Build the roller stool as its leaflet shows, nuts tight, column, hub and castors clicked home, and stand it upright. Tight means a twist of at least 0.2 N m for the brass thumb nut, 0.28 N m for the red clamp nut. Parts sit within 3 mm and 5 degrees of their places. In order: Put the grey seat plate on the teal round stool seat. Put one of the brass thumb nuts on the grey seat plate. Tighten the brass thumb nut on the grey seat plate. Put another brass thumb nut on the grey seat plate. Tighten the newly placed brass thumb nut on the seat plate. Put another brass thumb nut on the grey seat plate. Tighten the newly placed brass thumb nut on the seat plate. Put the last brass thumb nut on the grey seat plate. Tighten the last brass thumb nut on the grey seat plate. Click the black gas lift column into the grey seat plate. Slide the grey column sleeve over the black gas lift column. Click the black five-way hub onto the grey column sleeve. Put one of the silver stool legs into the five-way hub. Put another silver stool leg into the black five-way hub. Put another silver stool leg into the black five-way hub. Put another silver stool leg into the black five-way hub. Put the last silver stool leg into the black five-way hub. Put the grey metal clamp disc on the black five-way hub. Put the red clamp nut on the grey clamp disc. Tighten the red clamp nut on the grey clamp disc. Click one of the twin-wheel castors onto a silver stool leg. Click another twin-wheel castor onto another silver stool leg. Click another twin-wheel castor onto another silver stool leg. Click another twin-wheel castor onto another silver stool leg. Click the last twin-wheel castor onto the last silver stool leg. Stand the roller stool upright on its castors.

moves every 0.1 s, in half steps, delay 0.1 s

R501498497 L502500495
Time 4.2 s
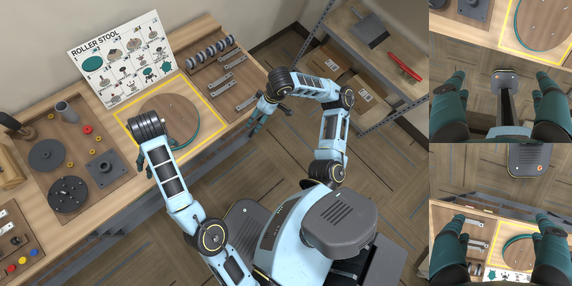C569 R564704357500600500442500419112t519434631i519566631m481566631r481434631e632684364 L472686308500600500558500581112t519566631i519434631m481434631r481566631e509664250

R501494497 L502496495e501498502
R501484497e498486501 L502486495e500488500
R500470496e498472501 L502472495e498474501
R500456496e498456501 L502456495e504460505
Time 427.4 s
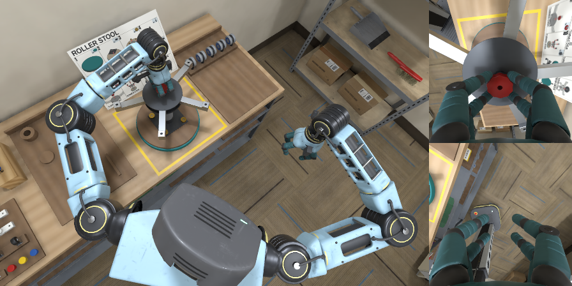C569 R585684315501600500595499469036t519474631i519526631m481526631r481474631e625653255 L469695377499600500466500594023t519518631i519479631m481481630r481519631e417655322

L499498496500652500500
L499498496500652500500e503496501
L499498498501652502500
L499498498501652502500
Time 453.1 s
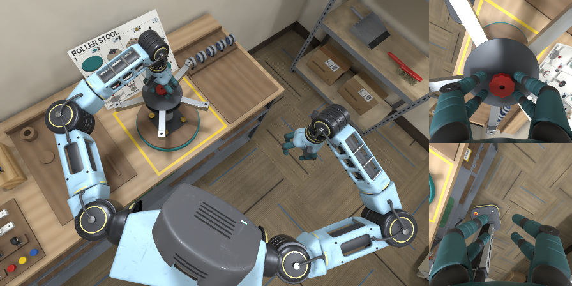C569 R585684315501600500595499469036t519474631i519526631m481526631r481474631e625653255 L469696376499600501402499520036t518526631i519473631m481473631r481526631e417655322

L499500498500404500500t500500499i500501499m500501499r500499499
Lt500499498i500503498m500504498r500495498
Lt500496497i500508496m500509496r500491496
Lt500496499i500506498m500507498r500493498
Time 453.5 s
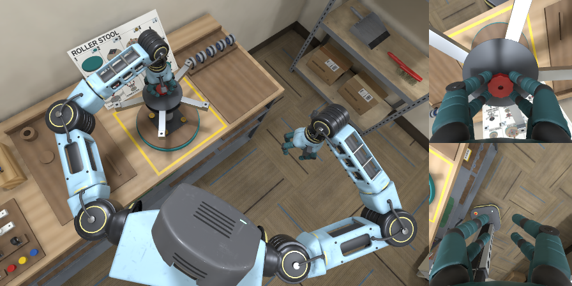C569 R585684315501600500595499469036t519474631i519526631m481526631r481474631e625653255 L469696376499600500405499469026t518521630i519479631m481478631r481522631e417655322

Lt500494499i500507498m500509498r500490497
Lt500495499i500506499m500508498
L500498496500536500500e502492499
L500498496500584500500t500495499i500507498m500509497r500490497
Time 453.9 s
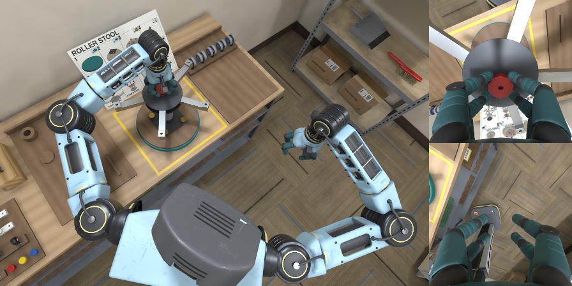C569 R584684315501600500595499469036t519474631i519526631m481526631r481474631e625653255 L469696376499600500404499471022t518519630i519481630m481480630r481521630e417655322

L500498496500626500500t500494498i500509497m500511496r500488496
L501498497500646500500t500493498i500511497m500512496r500486496
L501498497498654501500
L501496497498656501500
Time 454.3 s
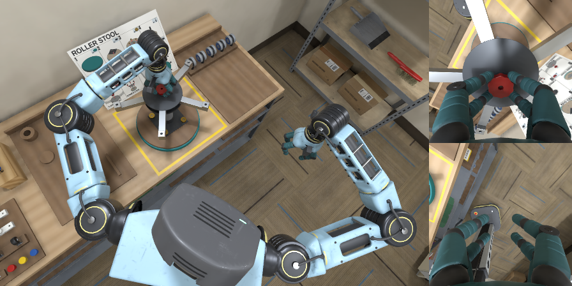C569 R584684315501600500595499469036t519474631i519526631m481526631r481474631e625653255 L469696376499600500407499536021t519519630i519482630m481480630r481521630e417654321

L501496497500656500500
L501498497500656500500r500486495
L501498497500656500500
L503496497501656502500
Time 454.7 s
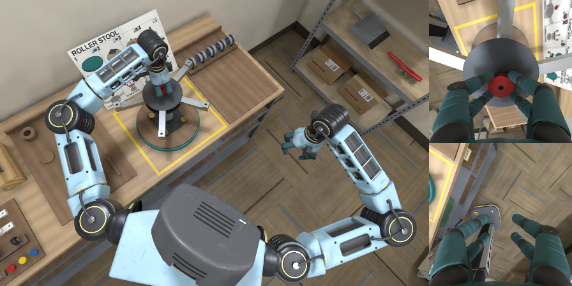C569 R584684315501600500595499469036t519474631i519526631m481526631r481474631e625653255 L468696376500600500481500598021t519519630i519482630m481481630r481521630e417655322

L503496497501656502500
L502496495500656500500
L502496495500656500500
L502496495500656500500e503494501
